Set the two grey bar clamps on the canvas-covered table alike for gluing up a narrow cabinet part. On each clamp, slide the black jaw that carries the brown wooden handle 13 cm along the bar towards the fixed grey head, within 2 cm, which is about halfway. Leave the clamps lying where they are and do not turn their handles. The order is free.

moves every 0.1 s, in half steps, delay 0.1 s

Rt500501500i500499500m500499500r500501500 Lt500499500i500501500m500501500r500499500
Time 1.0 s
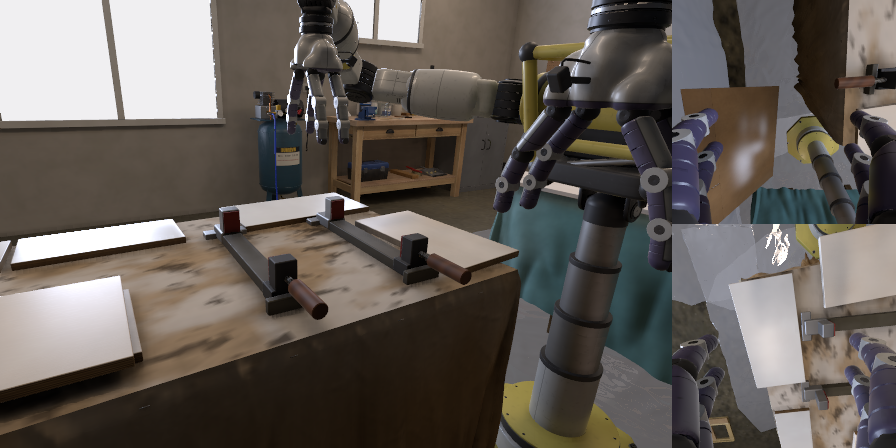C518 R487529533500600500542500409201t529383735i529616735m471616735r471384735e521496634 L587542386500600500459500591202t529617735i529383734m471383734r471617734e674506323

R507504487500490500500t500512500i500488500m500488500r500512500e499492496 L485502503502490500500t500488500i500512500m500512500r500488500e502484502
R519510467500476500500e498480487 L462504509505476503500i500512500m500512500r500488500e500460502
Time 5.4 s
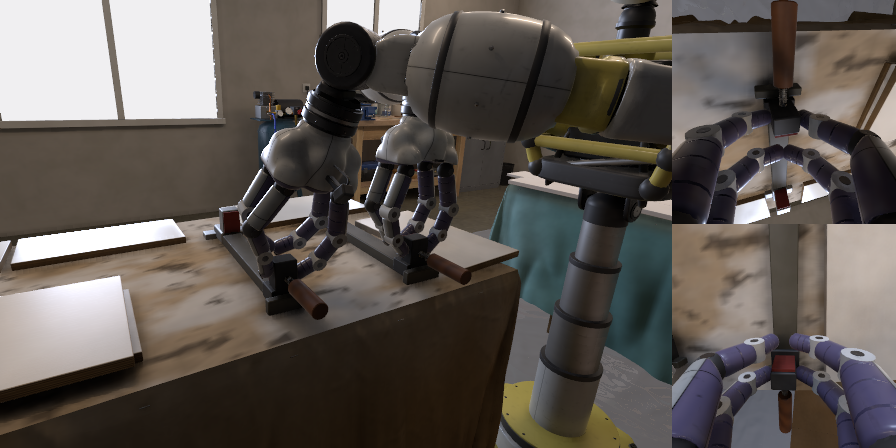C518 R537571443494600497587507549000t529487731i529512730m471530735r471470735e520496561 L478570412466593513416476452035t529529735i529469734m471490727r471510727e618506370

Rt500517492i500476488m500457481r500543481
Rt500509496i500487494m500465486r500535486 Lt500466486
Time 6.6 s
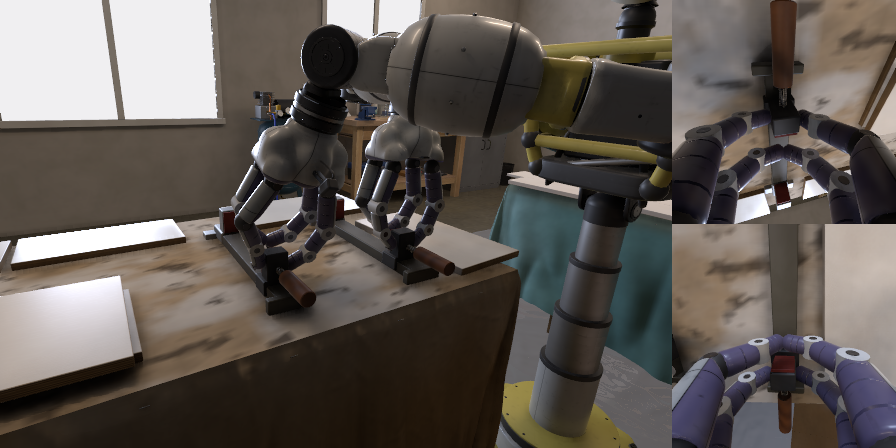C518 R530572454494600496587508549000t529490729i529509728m471529735r471470735e516497576 L471570424467594513415477452034t530529735i529469734m471490727r471509727e610504384

R462502566t500504497i500493496m500470488r500531487 L463504570
R465502560t500498500i500501500m500478492r500523492 L465504564
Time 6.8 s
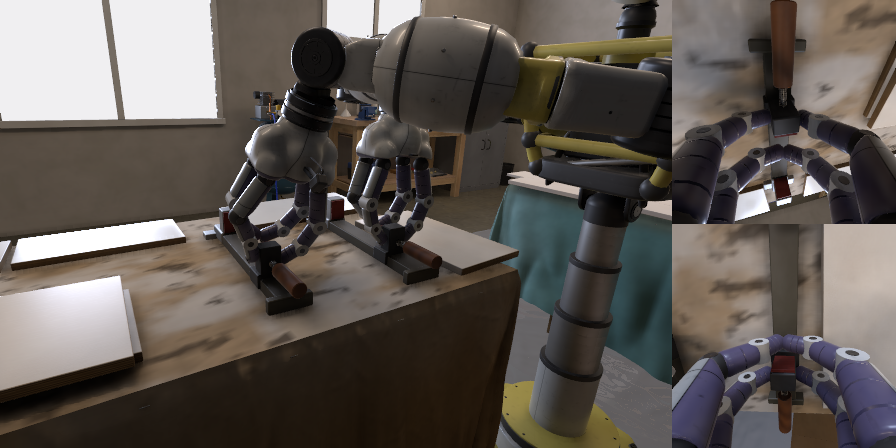C518 R526572462494600495587508549000t529489729i529509728m471529735r471470735e515498583 L467570431467594513415477452034t530529735i529469734m471490727r471509727e607504392

R471502551t500492502i500509503m500486496r500515495 L471504553
R478502538t500488504i500516506m500493498r500508498 L480504541
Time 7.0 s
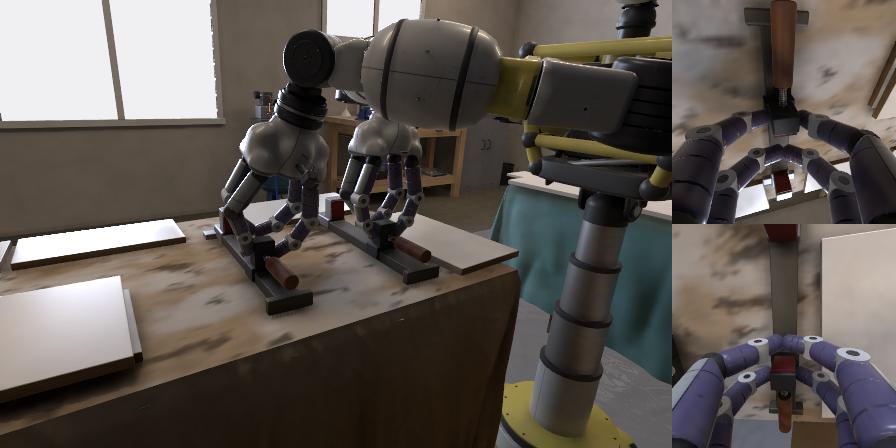C518 R523572467494600495587507549000t529487729i529510728m471529735r471470735e515498589 L464570437467594513415477452034t530529735i529469734m471490727r471509727e604503399

R487502522t500496502i500506503m500485496r500516495 L489504524
R494502509t500512495i500484493m500469488r500533487
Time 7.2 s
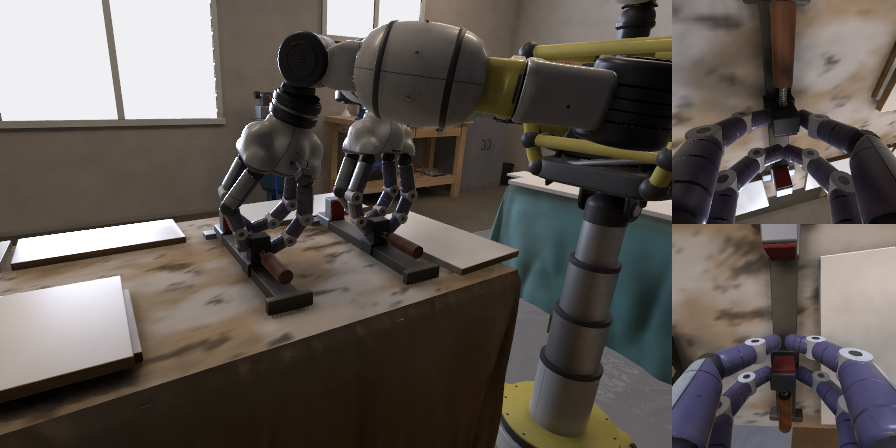C518 R521572471494600495587507549015t529479732i529520732m471530735r471469736e515499592 L462570440467594512415477452034t530529735i529469734m471490727r471509727e603503402

Rt500526488i500464482m500454479r500547478
Rt500522490m500454478r500548478
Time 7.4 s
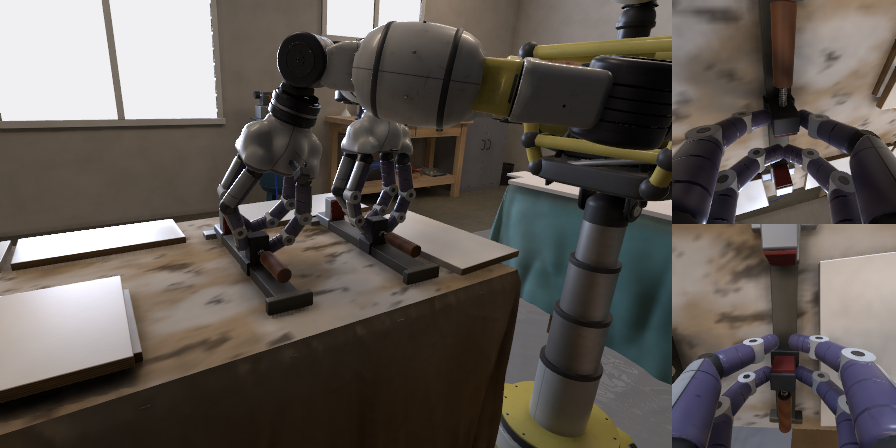C518 R521572471494600496587507549000t529488729i529510728m471529735r471470735e515499591 L462570440467594512416476452034t530529735i529469734m471490727r471509727e603503402

Rt500513494i500481490m500458481r500544480
Rt500507497i500489495m500465486r500536485
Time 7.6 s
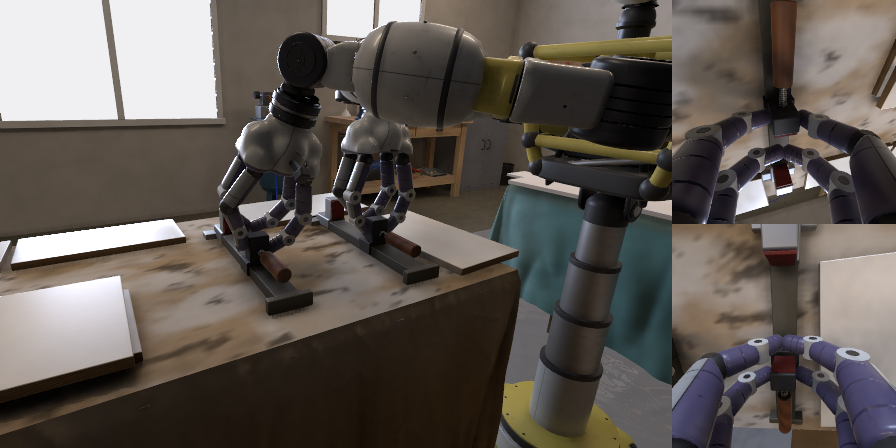C518 R521572471494600496587507549000t529489729i529509728m471529735r471470735e515498591 L462570440467593512416476452034t530529735i529469734m471490727r471509727e603503402

Rt500502499i500495498m500471489r500530489 L499502506t500471489i500539484m500518491r500482491
R497500504t500485506i500513506m500489498r500513498 Lt500488496i500517495m500508497r500492497
R497498504t500442515i500561516m500536508r500465508 L499500506t500501500i500499500m500499500r500501500
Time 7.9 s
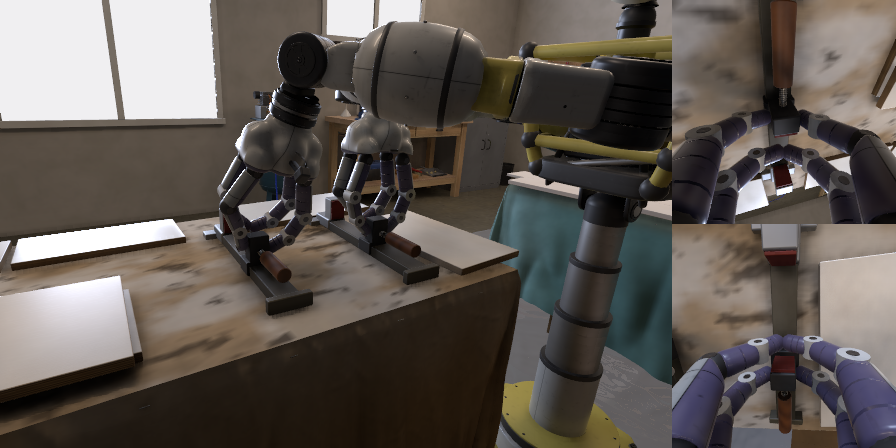C518 R521571471494600496587507549000t529486730i529511729m471529735r471470736e515498591 L462570441467593512416476452035t530529735i529469734m471490728r471510728e603503402

R497492504t500408510i500595511m500578503r500423502 L499492506t500503500i500497500m500497500r500503500
R500484502t500414498i500586500m500578498r500422498 L499482506t500504500i500496500m500496500r500504500
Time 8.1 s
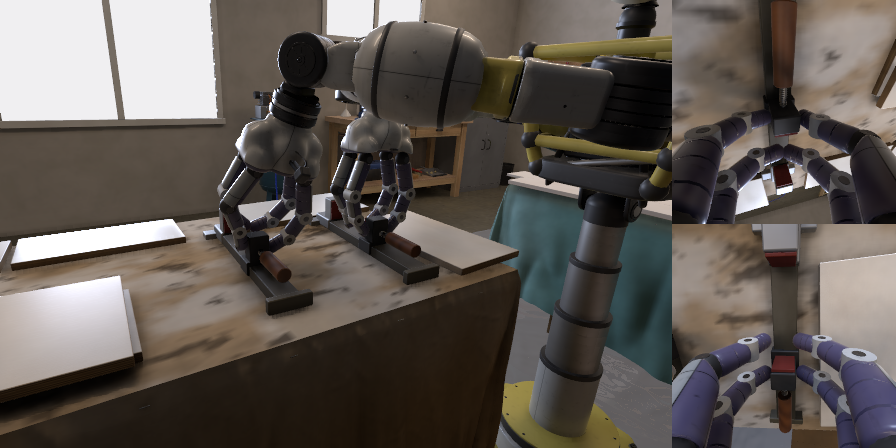C518 R520571471494600496587507549106t529432744i529564745m471562743r471438743e515498591 L461569441466593512416476452039t530532735i529467735m471488728r471511728e603503402

R500460500t500450490i500556490m500555491r500445491 L500460502t500513499i500487499m500480503r500521503
R502436500t500480493i500524493 L500436498t500527499i500476500m500465506r500536506
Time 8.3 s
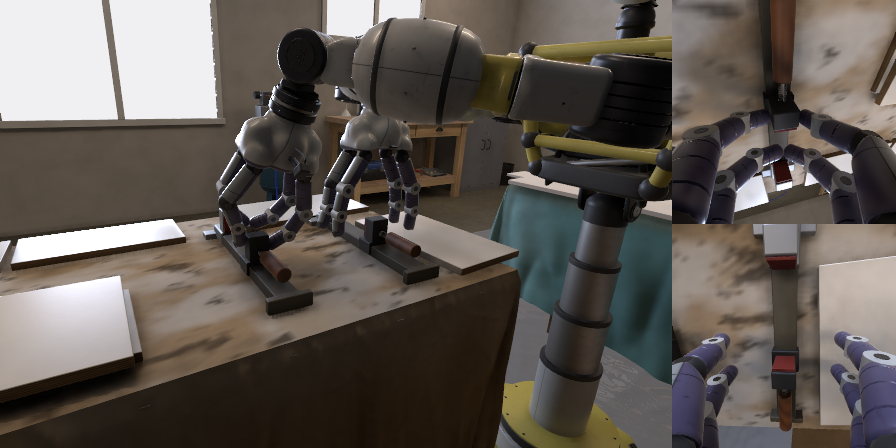C518 R520567472494600496587507549197t529386737i529609738m471608737r471392737e515496591 L461565442466593512416476452048t530536735i529463735m471483729r471517729e603501402

R498422508t500494497m500509497 L506420491t500532499i500468500m500455505r500546505
R496416522t500499499i500502499e506452511 L515414487t500533499i500464500m500454503r500546503
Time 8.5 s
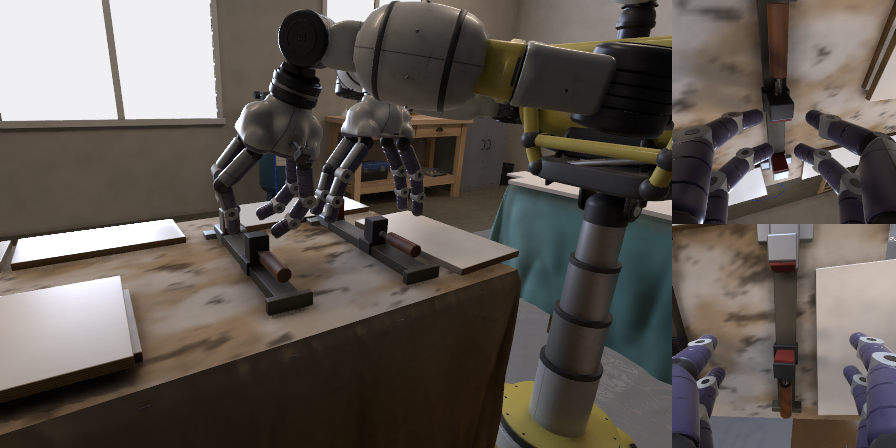C518 R520559472494600496587507549201t529381735i529619735m471616735r471384735e515492591 L462557441466593512416476452088t530558735i529445735m471455733r471545734e604496402

R492424541 L531424469t500533500i500463500m500456501r500544501
R488436561t500501500i500499499 L544438456t500536500i500462499m500458500r500541500
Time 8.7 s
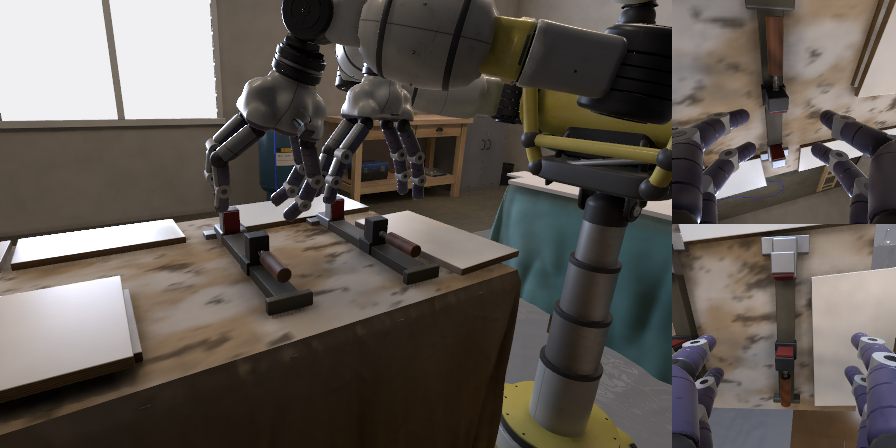C518 R520550476494600496587508549201t529381734i529618735m471616734r471383735e516487595 L465548438466593512416475452132t530579734i529421735m471427735r471573735e606492398

R483446572t500501500 L552448443t500535500i500470500m500466500r500534500
R485452576 L555452442t500524500i500475499m500475500r500526500
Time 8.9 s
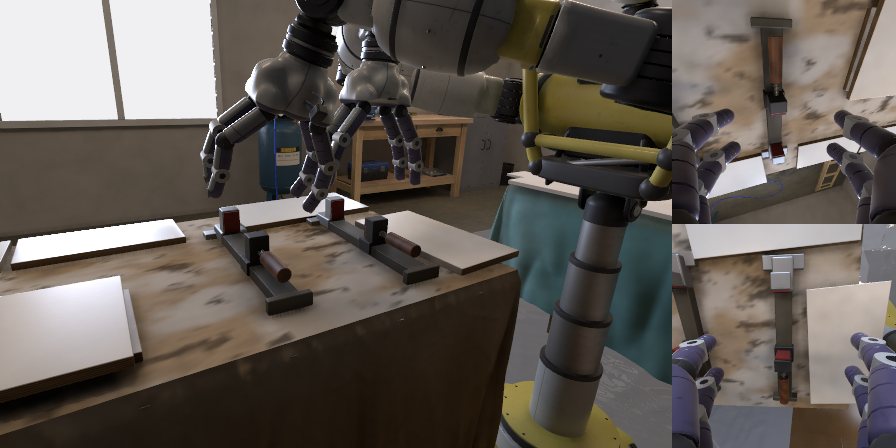C518 R518544484493600495587508549201t529382734i529617735m471616734r471383735e516485603 L470542432464593511417474452180t530604735i529398735m471401735r471598735e610490388

R486460569t500501500i500499500 L549458449m500482499r500519499
R487468556 L541468457i500493500
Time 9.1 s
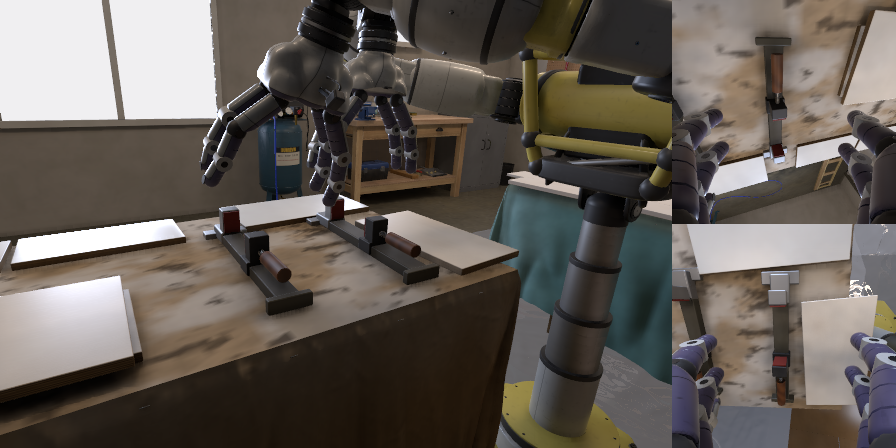C518 R517539492493600495587509549201t529382734i529617734m471617734r471383735e517484610 L476537426464593511417473451202t530615735i529385734m471388735r471613735e614488380

R491484533 L523484476t500503500m500495500r500504500
L508496489t500502499
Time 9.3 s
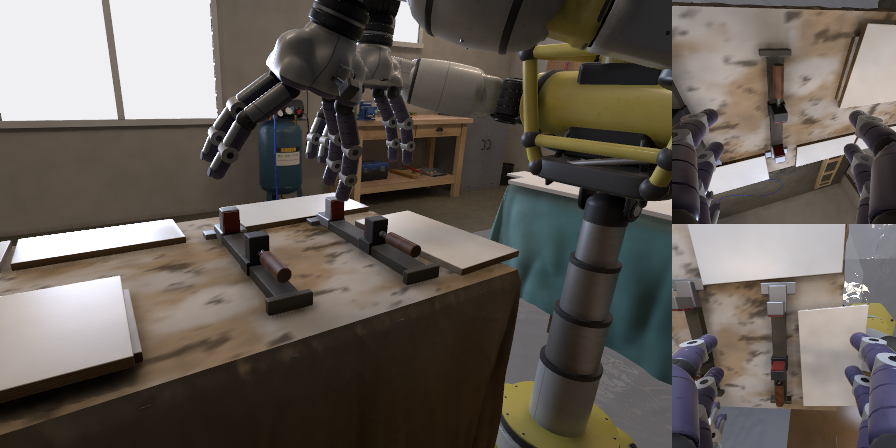C518 R516537496493600495587508549201t529383734i529617735m471617734r471383735e518484614 L479535424464593512416474452202t530616735i529383734m471383734r471617734e616487376

R500502502 Lt500501500
hold
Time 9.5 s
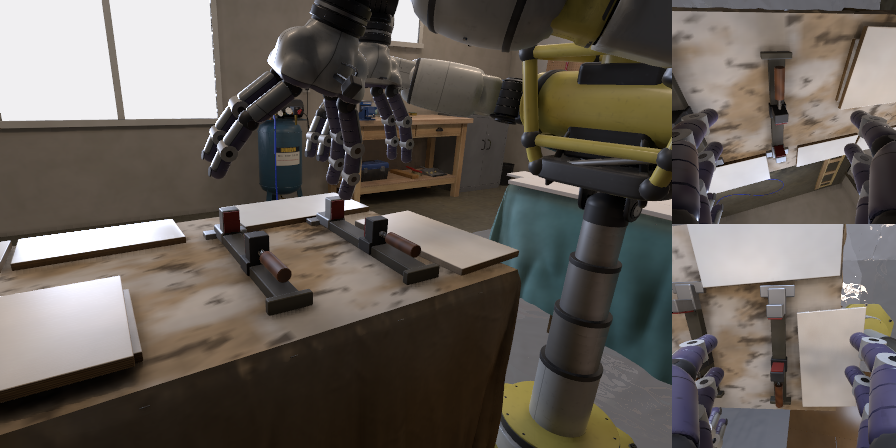C518 R516537496494600496587507549201t529383734i529617735m471617734r471383735e518484613 L479535423466593513416475452202t530617734i529383735m471383735r471617735e616487377

hold
R500500500
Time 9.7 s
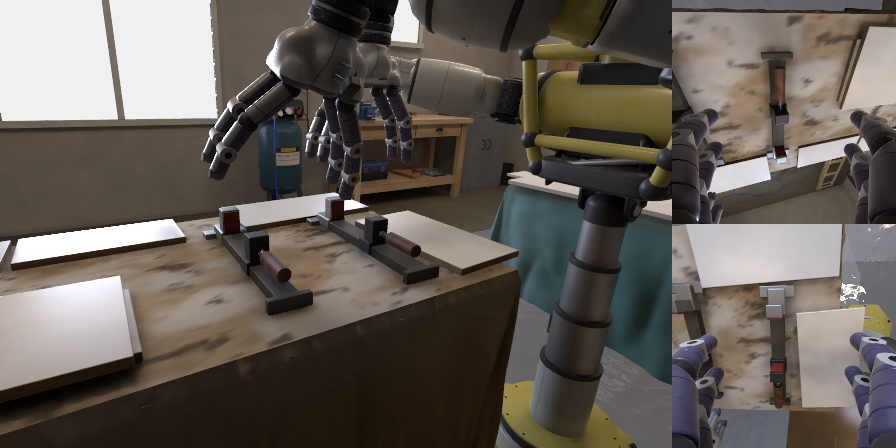C518 R516537496494600496587507549201t529383734i529617735m471617734r471383735e518484613 L479535423466593513416476452202t530617735i529383735m471383735r471617735e616487377

hold
hold
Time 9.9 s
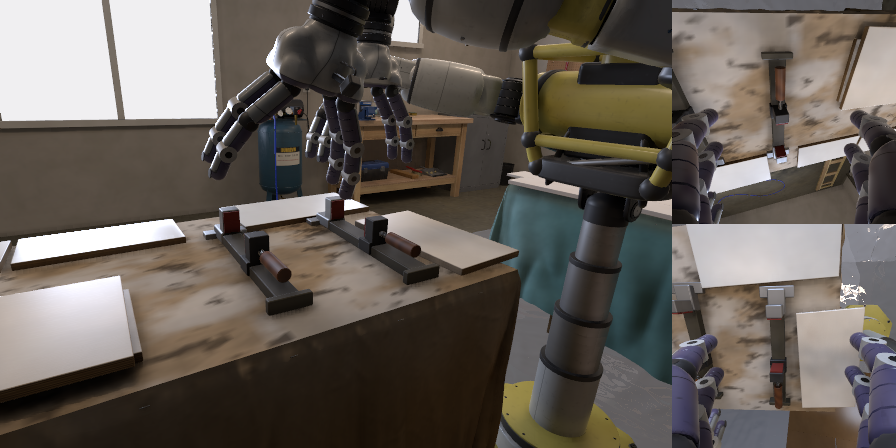C518 R516537496494600496587507549201t529383734i529617735m471617734r471383735e518483613 L479535423466593512416476452202t530617735i529383735m471383735r471617735e616487378

hold
hold
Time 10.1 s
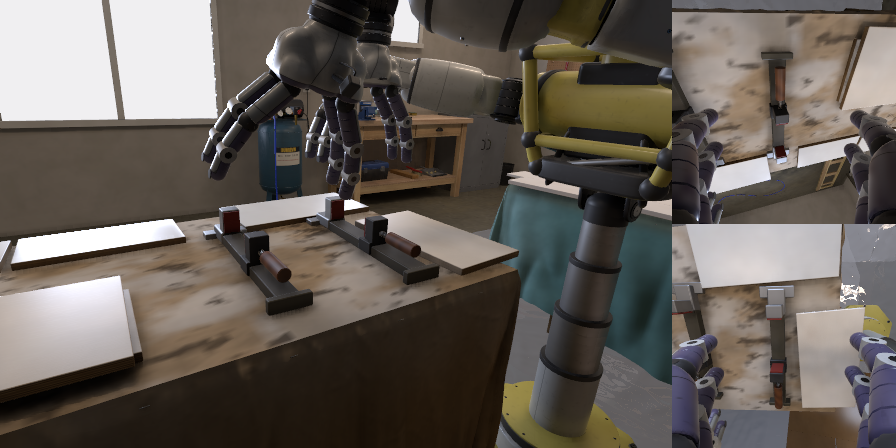C518 R516537496494600496587507549201t529383734i529617735m471617734r471383735e518483613 L479535423466593512416476452202t530617735i529383735m471383735r471617735e616487378

hold
hold
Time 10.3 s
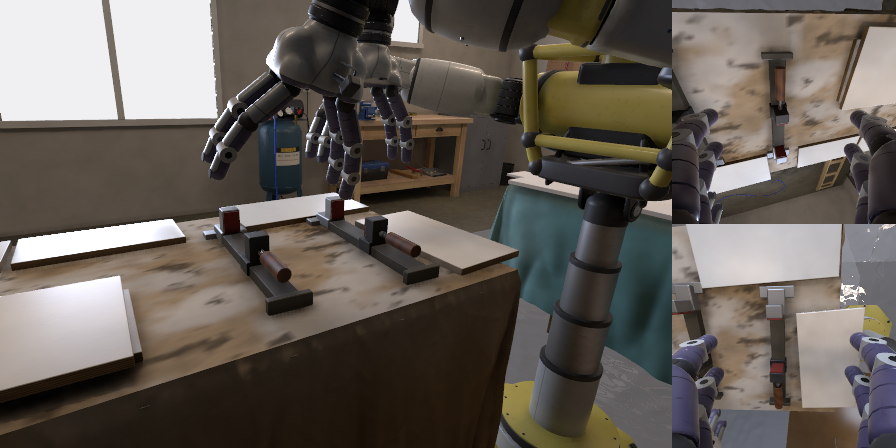C518 R516537496494600496587507549201t529383734i529617735m471617734r471383735e518483613 L479535423466593512416476452202t530617735i529383735m471383735r471617735e616487378

hold
hold
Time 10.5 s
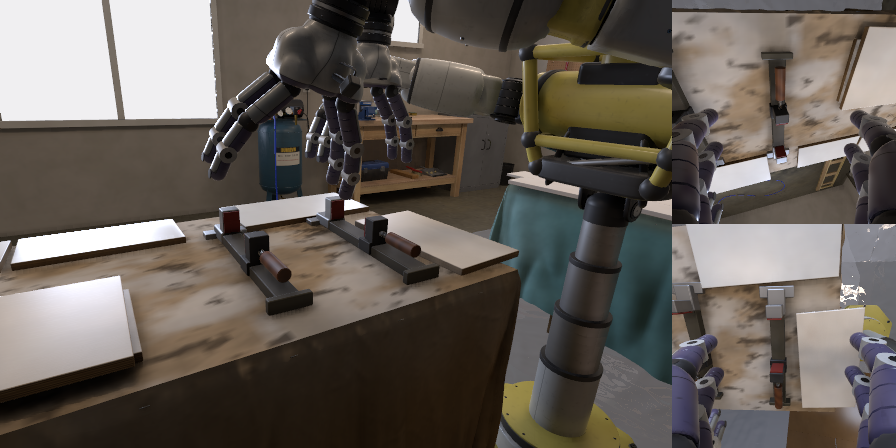C518 R516537496494600496587507549201t529383734i529617735m471617734r471383735e518483613 L479535423466593512416476452202t530617735i529383735m471383735r471617735e616487378

hold
hold
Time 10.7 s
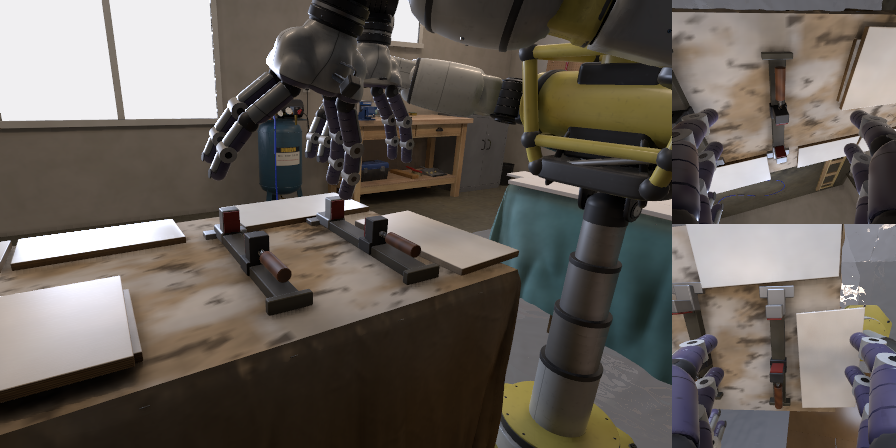C518 R516537496494600496587507549201t529383734i529617735m471617734r471383735e518483613 L479535423466593512416476452202t530617735i529383735m471383735r471617735e616487378

done
